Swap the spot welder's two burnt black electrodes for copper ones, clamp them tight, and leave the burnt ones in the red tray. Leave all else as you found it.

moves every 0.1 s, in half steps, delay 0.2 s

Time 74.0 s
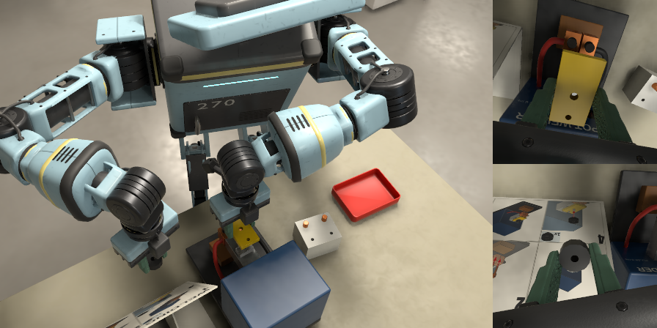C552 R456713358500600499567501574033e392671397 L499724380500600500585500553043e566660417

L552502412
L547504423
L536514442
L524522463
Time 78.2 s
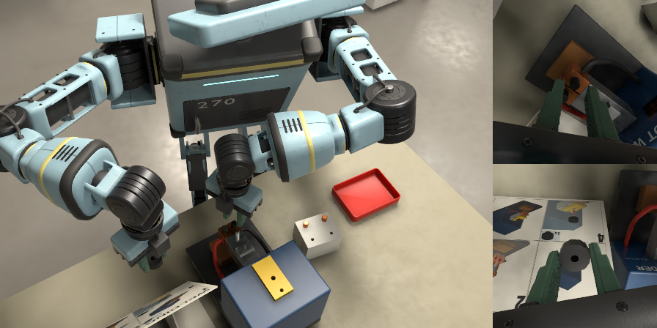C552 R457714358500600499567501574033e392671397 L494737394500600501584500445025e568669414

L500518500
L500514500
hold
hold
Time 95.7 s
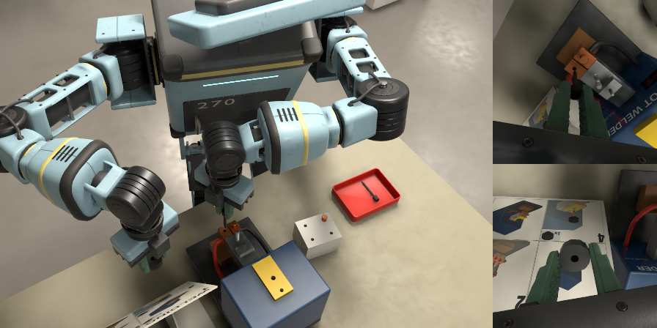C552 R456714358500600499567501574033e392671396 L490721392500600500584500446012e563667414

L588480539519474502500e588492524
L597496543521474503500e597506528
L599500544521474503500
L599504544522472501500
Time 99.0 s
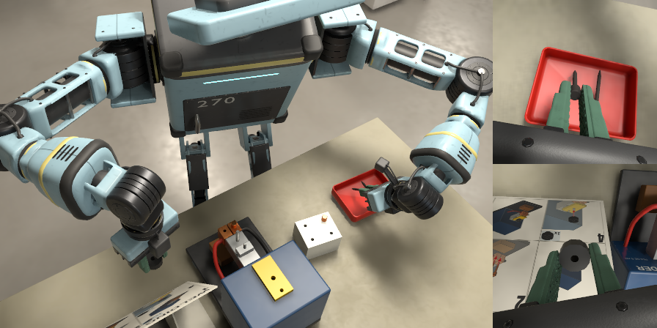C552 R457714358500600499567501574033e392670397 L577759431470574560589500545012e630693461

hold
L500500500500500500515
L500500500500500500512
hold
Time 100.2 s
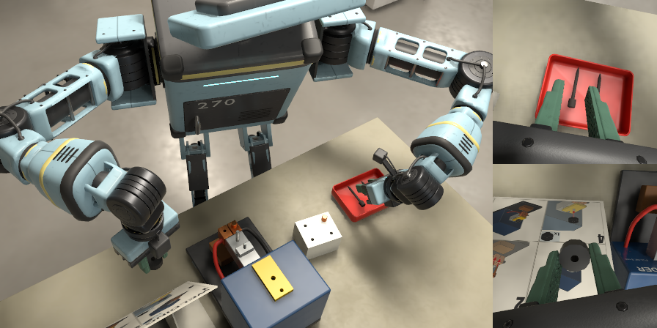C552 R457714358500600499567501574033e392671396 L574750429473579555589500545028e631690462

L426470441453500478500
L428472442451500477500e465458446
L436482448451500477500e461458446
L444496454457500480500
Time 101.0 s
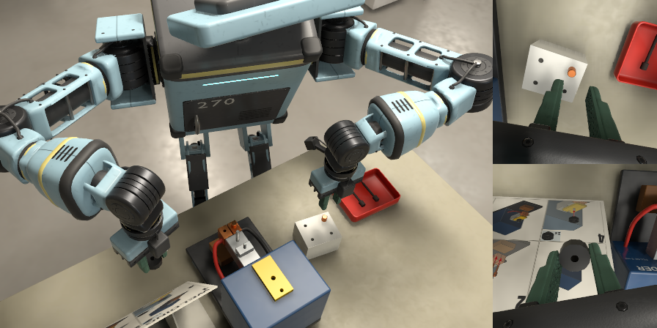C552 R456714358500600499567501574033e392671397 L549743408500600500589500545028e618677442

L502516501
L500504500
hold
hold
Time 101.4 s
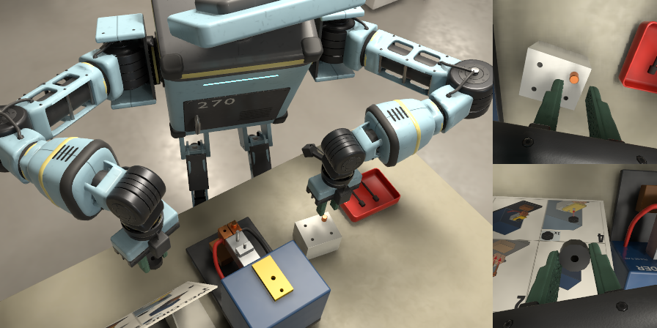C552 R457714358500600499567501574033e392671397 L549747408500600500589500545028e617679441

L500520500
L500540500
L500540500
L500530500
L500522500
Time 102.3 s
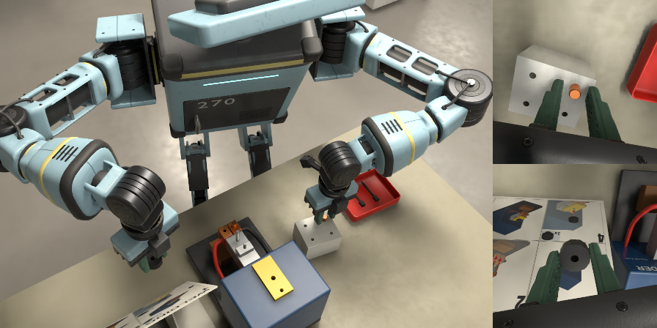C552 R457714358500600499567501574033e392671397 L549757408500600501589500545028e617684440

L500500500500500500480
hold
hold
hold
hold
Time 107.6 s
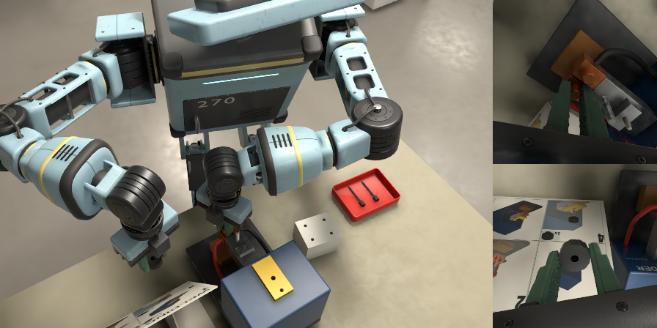C552 R457714358500600499567501574033e392671397 L489742391500600500584500446012e563679412

hold
L500500500
hold
L500496500
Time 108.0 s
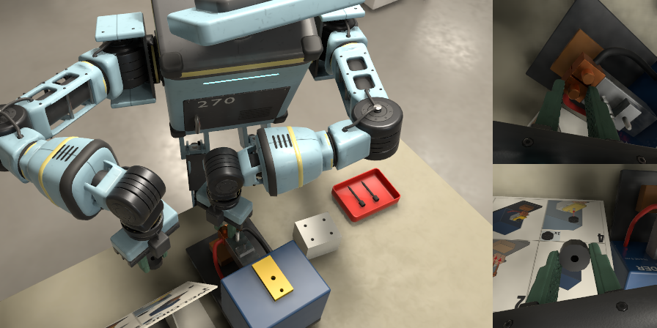C552 R457714358500600499567501574033e392671397 L489742391500600500584500446026e563679412

L501472498
L503448495500498500504
L512442484500486500500
L522448468500470500509
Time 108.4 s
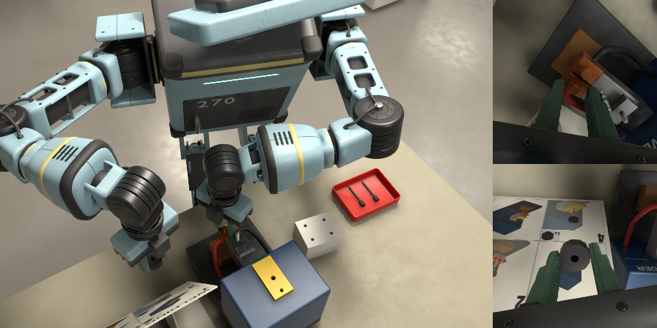C552 R457714358500600499567501574033e392671397 L489738391500600500584500446026e563677412

L531462457500456500500
L536474451500450500506e513478506
L540482448500448500500
L541482446500446500507
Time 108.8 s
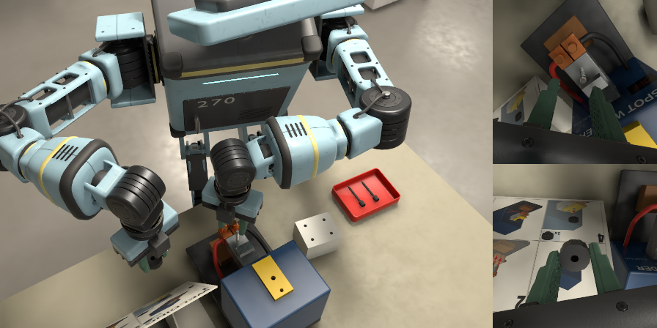C552 R457714358500600499567501574033e392670397 L494728383500600500595500469042e565672413

L540484448500448500500
L541488446500448500506
L540490443500448500500
L538490447498450499503
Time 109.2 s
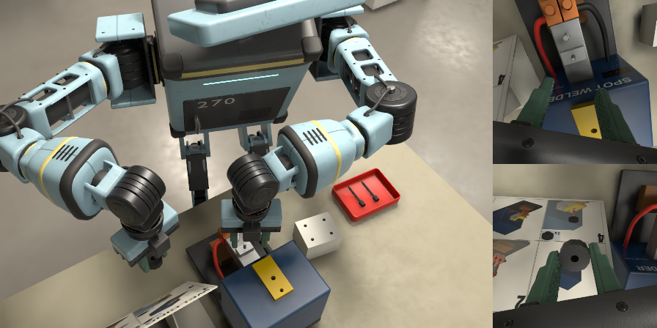C552 R457714358500600499567501574033e392671397 L503724371500600500600500509055e568669414

L532492455498458499500
L525494465500468500500
L519498474500476500500
L515498478500480500500
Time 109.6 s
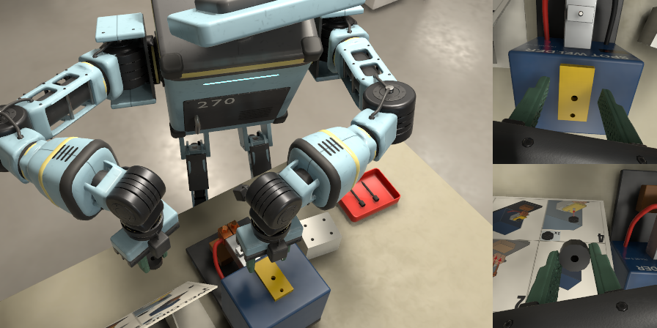C552 R457714358500600499567501574033e392671397 L511722361500600500591500542058e567669414

L508498488500488500500
L502500496498496499505
L500500500
hold
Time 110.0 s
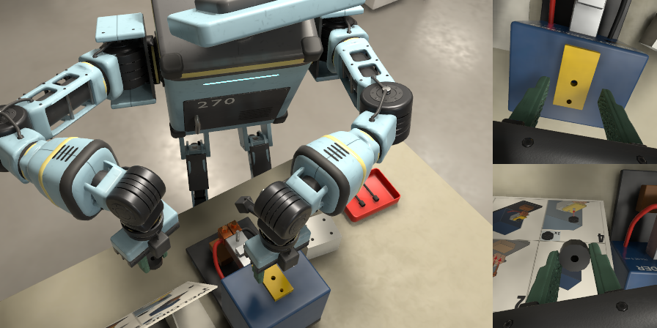C552 R457714358500600499567501574033e392671397 L514722357499600501585500553058e566670414

hold
hold
L500516500
L498532499500502500503
L500534500
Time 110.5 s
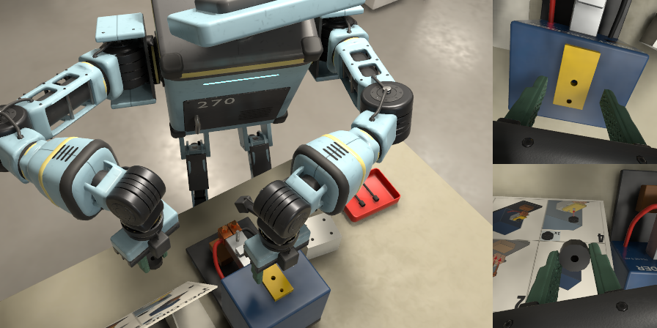C552 R457714358500600499567501574033e392671397 L514722357500600500585500553063e566670414

L500524500500500500494
L501518498
L501516498
L500510500
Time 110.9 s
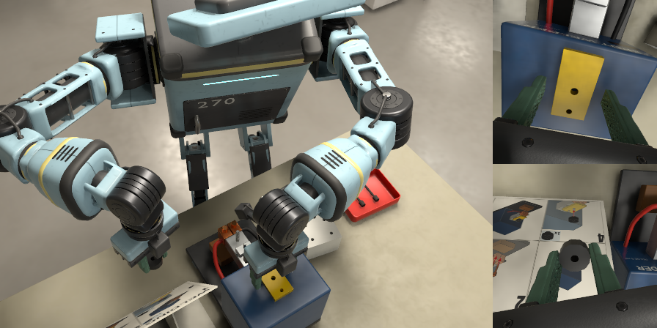C552 R457714358500600499567501574033e392671397 L514728357500600500585500552066e567673413

hold
hold
L500500500500500500476
hold
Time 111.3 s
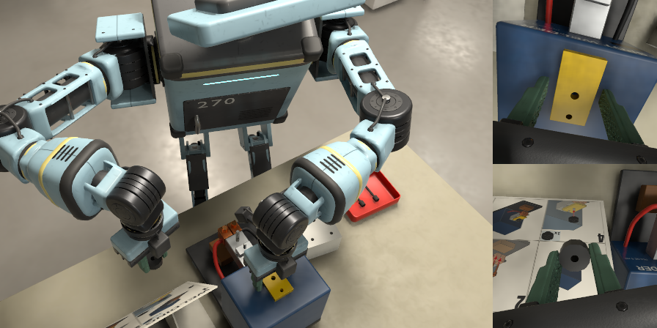C552 R457714358500600499567501574033e392671397 L514730357500600500585500553060e567674413

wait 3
L500500500500500500492
hold
hold
L493482510
L484466525
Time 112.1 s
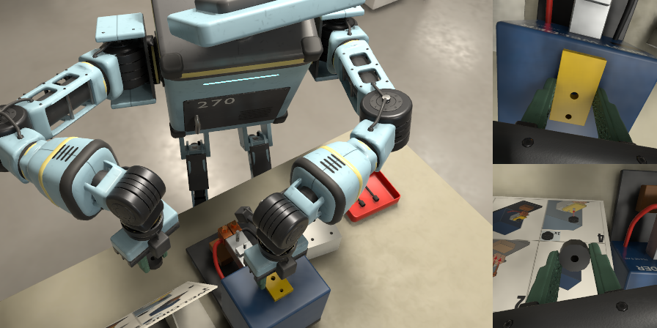C552 R457714358500600499567501574033e392671397 L514730357500600500585500553043e567674413

L469470552
L454488574e508476506
L448498584e504476506
L449500586
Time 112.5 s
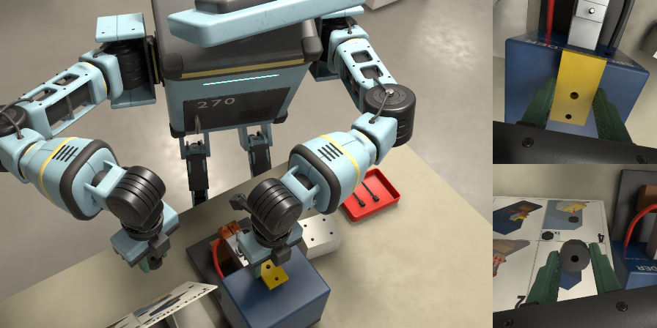C552 R457714358500600499567501574033e392671397 L510725363500600500585500553043e568670414

L455506576
L463510560
L476520537
L491526515
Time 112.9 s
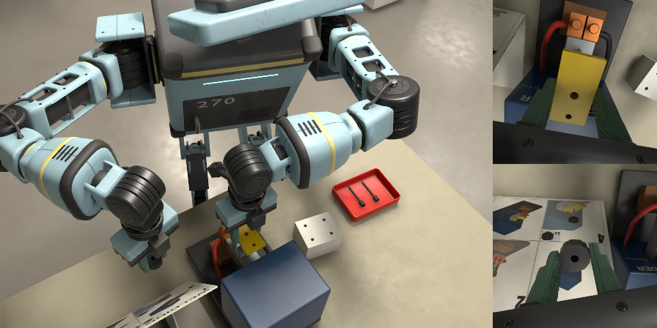C552 R456714358500600499567501574033e392671397 L499725381500600499585500553043e568666415

L498520504
hold
hold
hold
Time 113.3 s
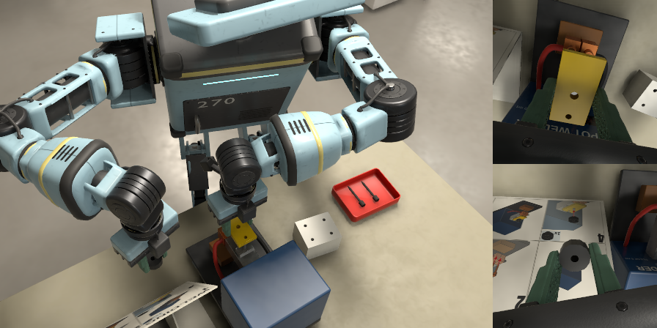C552 R457714358500600499567501574033e392671397 L496730386500600500585500553043e568668415

L498502499
L498506499
L498510499
L500510500
L500510500
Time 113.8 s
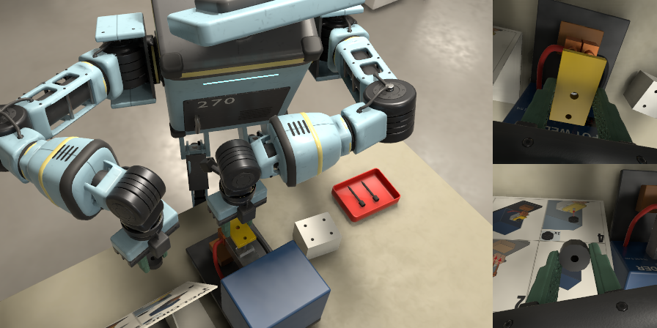C552 R457714358500600499567501574033e392671397 L496731385500600500585500553043e567669414

L500510500
L500512500
L500510500
L500510500
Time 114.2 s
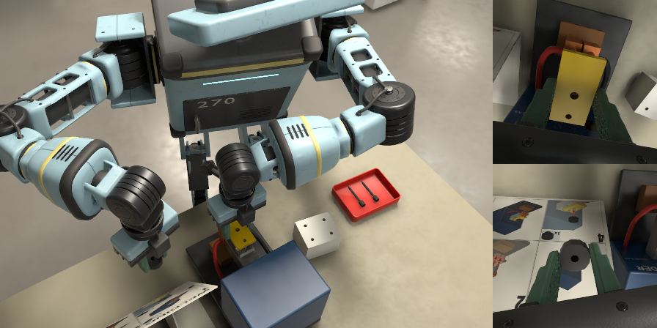C552 R457714358500600499567501574033e392671397 L496733385500600500585500553043e567670414

L500510500
L499512502
L499512502
L500512500
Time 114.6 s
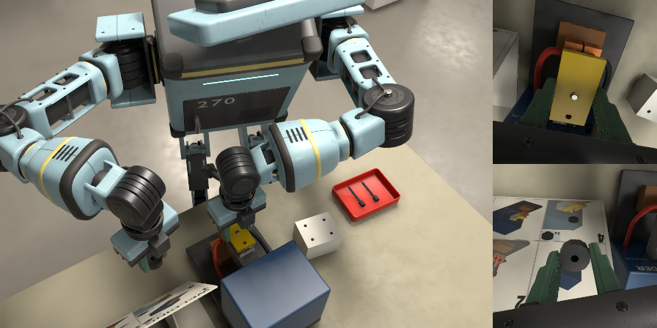C552 R457714358500600499567501574033e392671397 L496735385500600500585500553043e567671414

L500510500
L500506500
hold
hold
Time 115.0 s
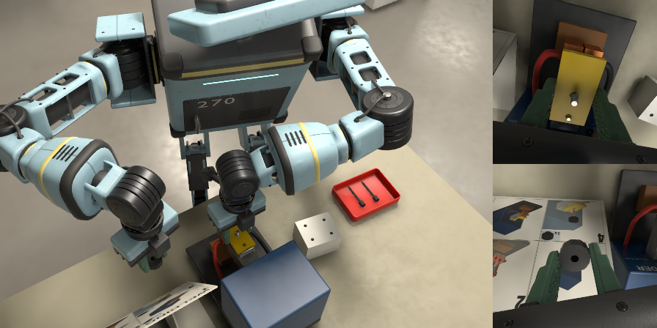C552 R457714358500600499567501574033e392671397 L496738386500600500585500553043e567673414

L500500500500500500515
hold
hold
hold
hold
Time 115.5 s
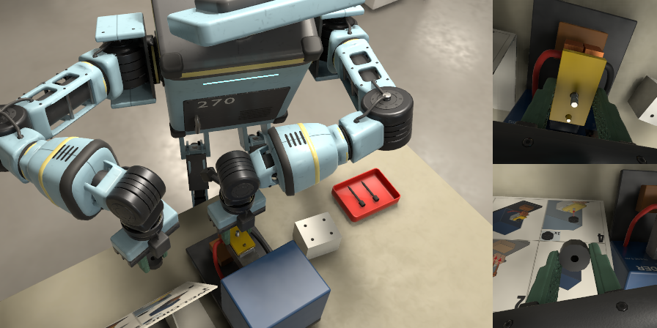C552 R457714358500600499567501574033e392671397 L496738386500600500585500553045e567673414

hold
L500498500
L501478498
R500496500 L504454500
R500476500 L522440506500498500500
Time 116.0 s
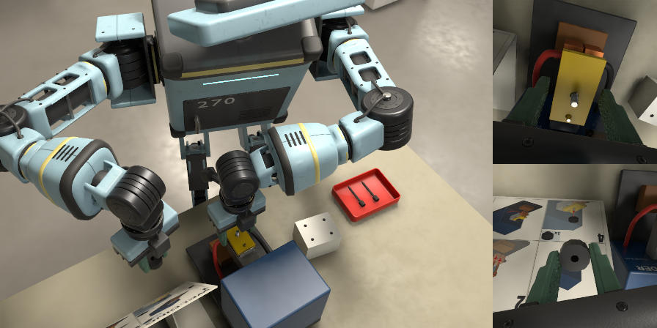C552 R457714358500600499567501574033e392671397 L496738386500600500585500553058e567673414

R504454502 L544438514501494498500
R518438513500496500500 L567452518500492500500e561466524
R536436526500490500500 L582468523502492501500
R557458538500482500500 L591478527502490501500
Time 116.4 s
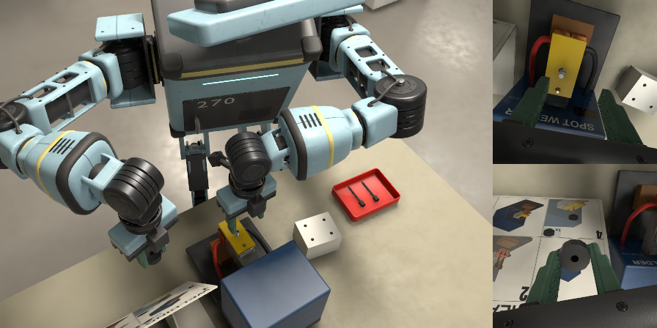C552 R457707358500600499567500574033e392669397 L502725387500600500583500555058e572667416

R572488549500476500500 L594482526500490500500
R578508554500472500500 L592480525501490498500
R577522553500472500500 L591480527501490498500e576490551
R573538552502472501500 L589478526500490500500e573492556
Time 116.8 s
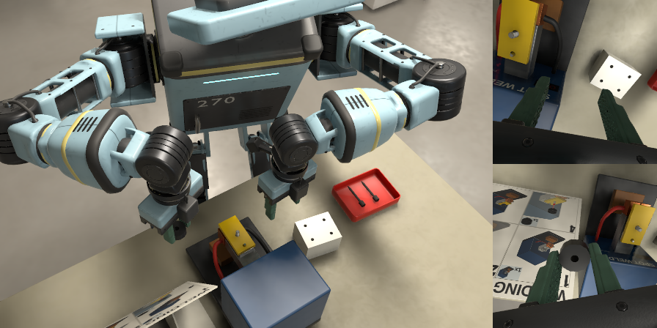C552 R470700367500600499555501583033e400663395 L522720393500600499579501561058e591663424

R571548551501472498500e547510484 L586480523500492500500e567498556
R565554546501474498500 L573484519503494499500e553502547
R558556541500474500500 L555484515501494498500e538498537
R545564532500480500500 L531494510
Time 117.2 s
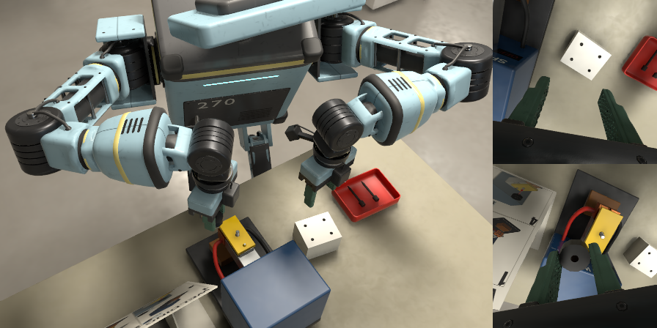C552 R487709378500600499536501593033e410665391 L542715398500600499575501566058e607662436

R529556518501488498500 L510498502
R515544509501494498500
R506534505
R503528504
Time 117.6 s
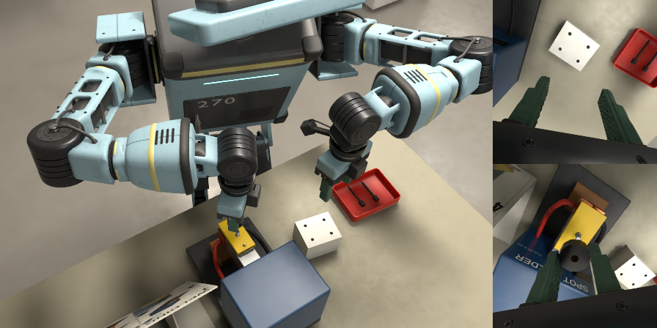C552 R496722384500600500524500597033e419671388 L547714400500600500574500568058e613662441

R500524500
R500514500
hold
hold
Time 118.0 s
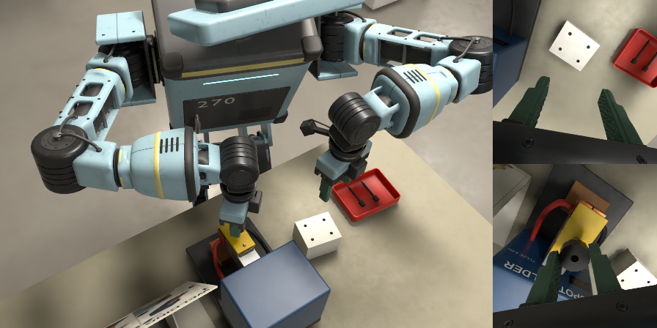C552 R496727385500600499524500597033e419674387 L547714400500600500574500568058e612662441

R500500500
R500504500
R500510500
R500512500
R500512500
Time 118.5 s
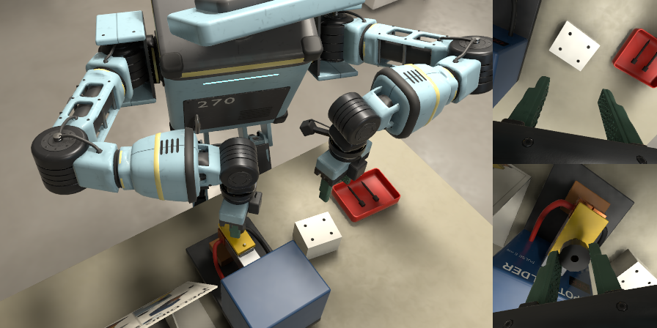C552 R496728385500600499524501597033e419674387 L547714400500600500574500568058e612662441

R500510500
R500510500
R500510500
R500512500
